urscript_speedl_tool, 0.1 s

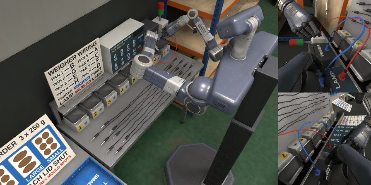R 167 958 1413, -52 70 49, -61 10 -79, 9, tips 18 30 106, 18 64 108, 6 43 74, -10 40 66, -21 39 60. L 26 945 1317, -55 71 44, -62 0 -78, 9, tips 20 -30 106, 18 -63 107, 7 -45 65, -10 -42 57, -22 -41 52. Base. Camera 1236, 0 74 68, 100 1 0

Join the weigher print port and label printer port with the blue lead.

speedl(in_tool([0.000, 0.000, 0.000, 0.00, 0.00, 0.00]), a=5) # right
rq_move(233) # right
set_thumb([0.000, 0.000, 0.000]) # right
set_index([0.000, 0.000, 0.000]) # right
set_middle([0.000, 0.000, 0.000]) # right
set_ring([0.000, 0.000, 0.000]) # right
set_little([0.000, 0.000, 0.000]) # right
speedl(in_tool([0.000, 0.000, 0.000, 0.00, 0.00, 0.00]), a=5) # left
rq_move(232) # left
set_thumb([-0.012, 0.000, 0.000]) # left
set_index([0.006, -0.015, 0.011]) # left
set_middle([0.000, -0.001, 0.032]) # left
set_ring([0.001, 0.019, 0.052]) # left
set_little([-0.003, 0.016, 0.010]) # left
set_base([0.000, 0.000, 0.00])
